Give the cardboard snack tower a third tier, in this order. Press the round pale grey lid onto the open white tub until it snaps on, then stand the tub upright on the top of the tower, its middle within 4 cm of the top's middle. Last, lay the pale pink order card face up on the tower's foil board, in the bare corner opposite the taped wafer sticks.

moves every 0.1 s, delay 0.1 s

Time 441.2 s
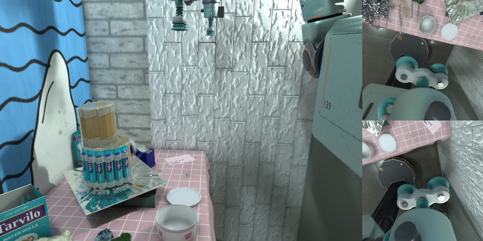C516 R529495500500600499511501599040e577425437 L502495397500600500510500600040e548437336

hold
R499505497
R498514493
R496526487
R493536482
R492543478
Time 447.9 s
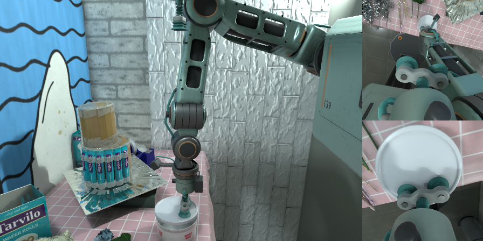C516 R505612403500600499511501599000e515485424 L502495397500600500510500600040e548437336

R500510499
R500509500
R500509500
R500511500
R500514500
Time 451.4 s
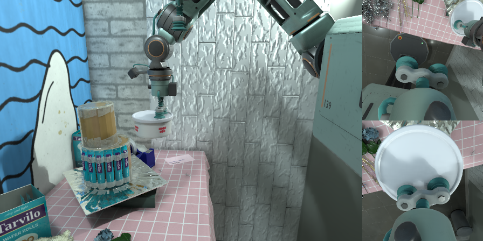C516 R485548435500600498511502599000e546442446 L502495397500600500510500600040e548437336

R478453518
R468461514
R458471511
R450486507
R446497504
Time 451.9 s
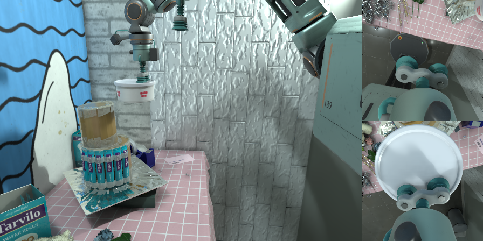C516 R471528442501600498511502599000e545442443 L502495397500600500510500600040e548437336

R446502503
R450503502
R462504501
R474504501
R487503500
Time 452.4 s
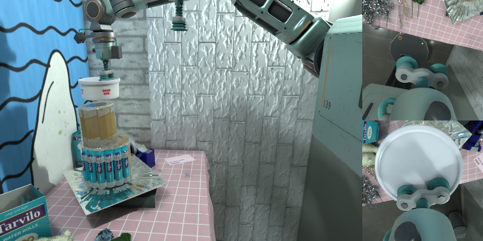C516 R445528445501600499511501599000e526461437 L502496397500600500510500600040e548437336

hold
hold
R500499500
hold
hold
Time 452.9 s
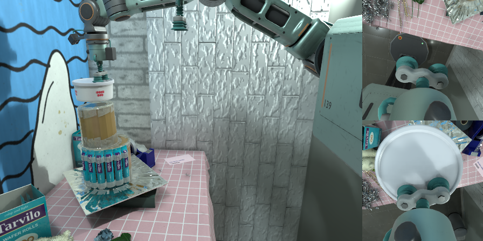C516 R442529445500600499511501599000e523465436 L502495397500600500510500600040e548437336

R499503501
R499506502
R500508502
R500508502
R500508502
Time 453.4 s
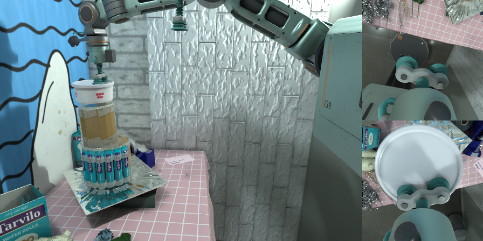C516 R442531445500600499511501599000e523466436 L502495397500600500510500600040e548437336

R500507501500500500530
R500504500
hold
hold
hold
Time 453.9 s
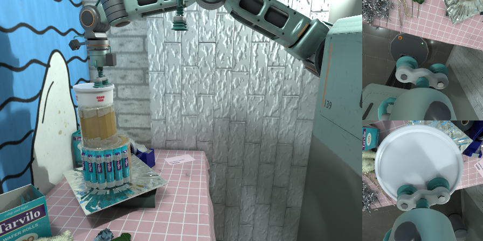C516 R442534446500600499511500599040e522467437 L502495397500600500510500600040e548437336

hold
hold
hold
hold
hold
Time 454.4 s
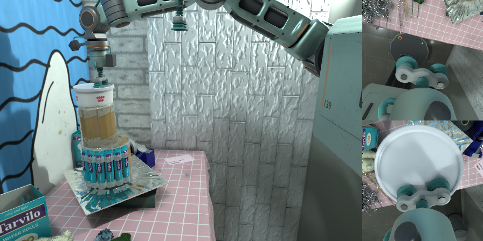C516 R442534446500600499511501599040e522467437 L502495397500600500510500600040e548437336

R502492503
R506484508
R515485521500503500500
R524491534500505500500
R528501541500506500500
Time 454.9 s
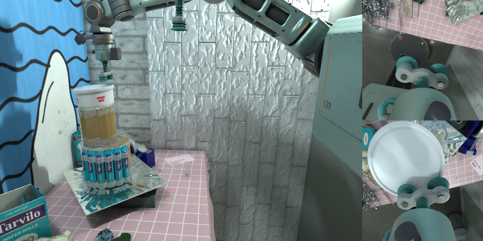C516 R446529452500600499514500599040e525463439 L502495397500600500510500600040e548437336

R528512542500506500500
R527522539500506500500
R525529534500506500500
R522534530501505500500
R521538529501505499500
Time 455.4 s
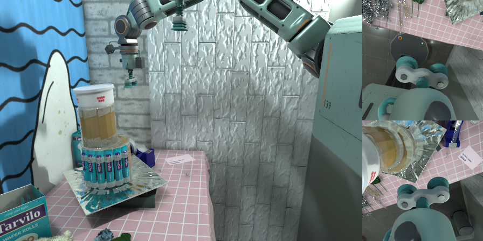C516 R462541474500600499525501597040e534456455 L502495397500600500510500600040e548437336

R520540528500505499500
R519540529500505500500
R519539529500504500500e502516526
R520538528500504500500
R521538528500505500500
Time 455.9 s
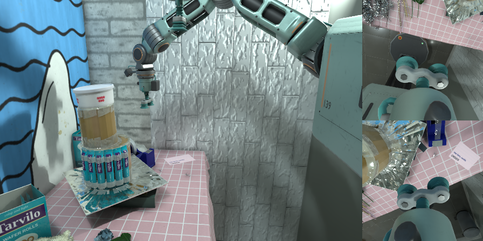C516 R472563490501600499534501594040e535465468 L502495397500600500510500600040e548437336

R522538527500505500500
R522539528501505500500
R521538529501505501500
R520539529500505501500
R520539530500505500500
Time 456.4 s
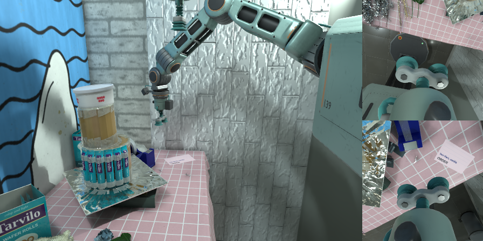C516 R484584506500600499543501591040e536476480 L502495397500600500510500600040e548437336

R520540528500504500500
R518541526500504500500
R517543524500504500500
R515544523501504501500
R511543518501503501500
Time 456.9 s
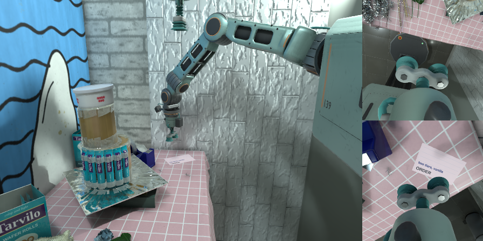C516 R493607520500600499549500587040e537495489 L502495397500600500510500600040e548437336

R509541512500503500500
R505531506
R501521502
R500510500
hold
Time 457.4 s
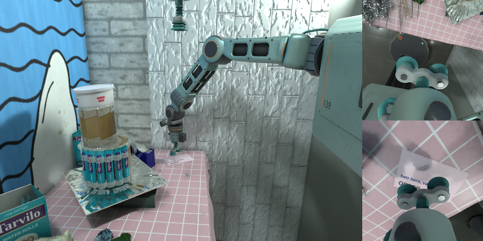C516 R496622524501600499552500586040e536509490 L502495397500600500510500600040e548437336

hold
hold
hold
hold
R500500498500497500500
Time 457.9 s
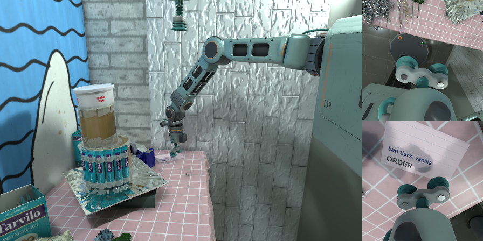C516 R496622524500600499552500586040e536509490 L502495397500600500510500600040e548437336

R501500497500493500500
R503500495500489500500
R504500494500486500500
R504500494500485500500
R503500493500485500500
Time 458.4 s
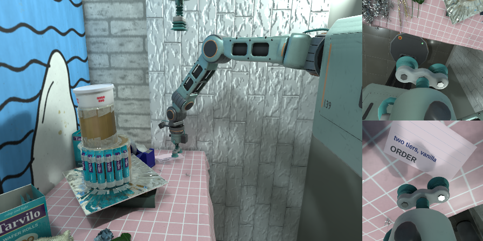C516 R497622521501600499535500594040e535507489 L502495397500600500510500600040e548437336

R504500494500485500500
R504500494500485500500
R504500494500485500500
R504500494500485500500
R505500494500485500500
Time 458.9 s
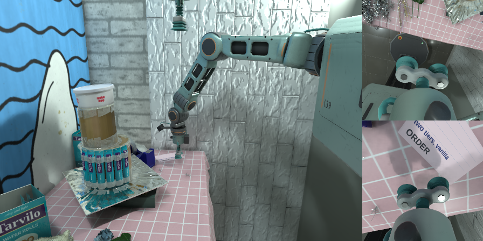C516 R499623518500600500508500600040e533505487 L502495397500600500510500600040e548437336

R505500494500485500500
R504500494500485500500
R504500494500486500500
R505500494500486500500
R505499494500485500500
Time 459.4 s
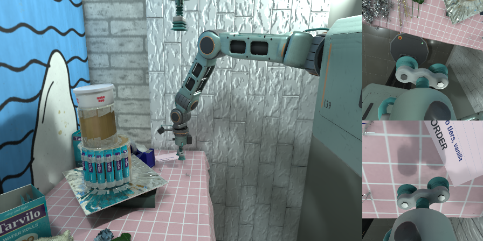C516 R501623515500600500480500598040e531503484 L502495397500600500510500600040e548437336

R504499493500485500500
R504500494500485500500
R504500494500485500500
R504500494500486500500
R503500495500489500500
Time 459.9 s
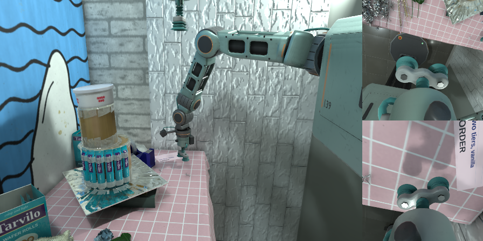C516 R504623511500600500453500588040e529501481 L502495397500600500510500600040e548437336

R503500497500492500500
R501499498500495500500
hold
hold
hold
R497500493
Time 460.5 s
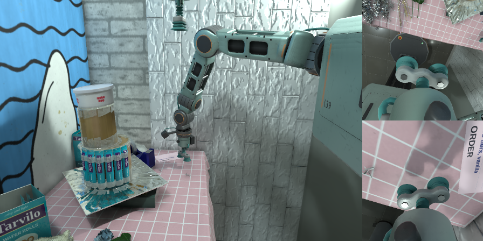C516 R504623510500600500444500583040e528500479 L502495397500600500510500600040e548437336

R494500484e497497495
R489500474500501500500
R487499468
R485499464
R486499464
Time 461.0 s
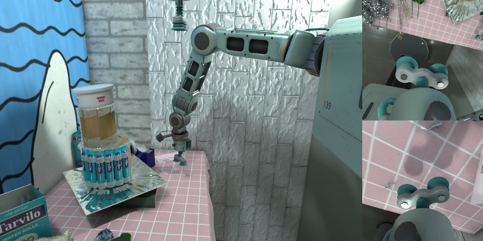C516 R500623498500600500445500583040e525499475 L502495397500600500510500600040e548437336

R489500471500501500500
R493500481
R497500490
hold
hold
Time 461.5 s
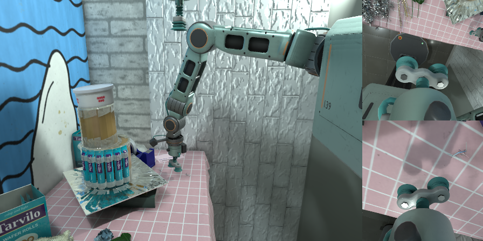C516 R495622487500600500445500584040e521497467 L502495397500600500510500600040e548437336

hold
R505500508
R510500518
R514500528500499500500
R517500533
R516500530500499500500
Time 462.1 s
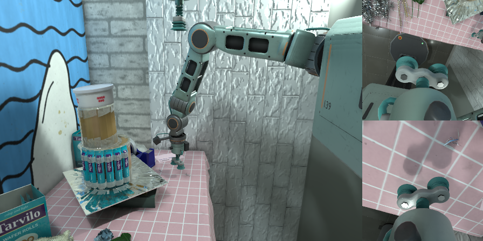C516 R500623496500600500445500583040e524498473 L502495397500600500510500600040e548437336

R511500521
R506500511
hold
hold
hold
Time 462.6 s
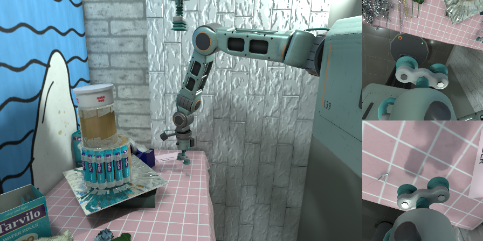C516 R504623504500600500444500583040e526499477 L502495397500600500510500600040e548437336

R493499495
R487499490500501500500
R484499488500502500500
R485499489
R492499493
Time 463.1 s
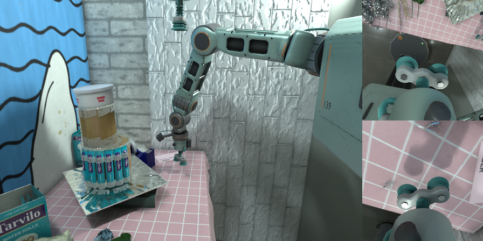C516 R499622500500600500445500584040e525499474 L502495397500600500510500600040e548437336

hold
R500500500
hold
R500499500500501500500
R500494500500504500500
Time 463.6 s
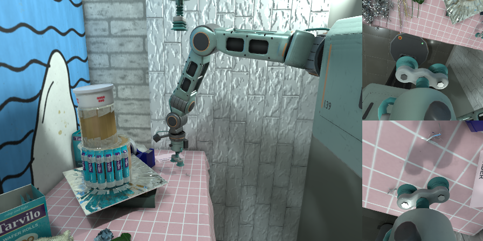C516 R497622499500600500446500584040e524499473 L502495397500600500510500600040e548437336

R499489501500507500500
R498485504500512500500
R496483509500516500500
R492486517500518500500
R489490523500519500500
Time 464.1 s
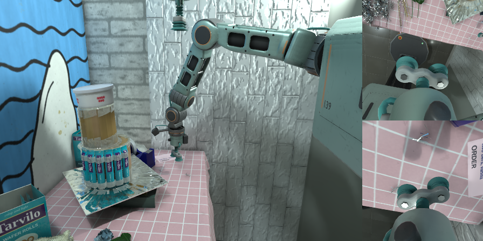C516 R496615501500600500464500593040e527494476 L502495397500600500510500600040e548437336

R486494527500519500500
R484495529500519500500
R484496530500519500500
R485495529500519500500
R485496529500518500500
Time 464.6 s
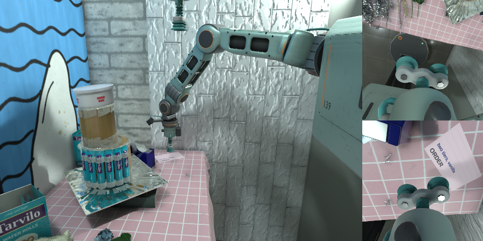C516 R489613515500600500496500600040e530500482 L502495397500600500510500600040e548437336

R484500528500517500500
R486513523500515500500
R490524517500511501500
R495526509501506501500
R499521503
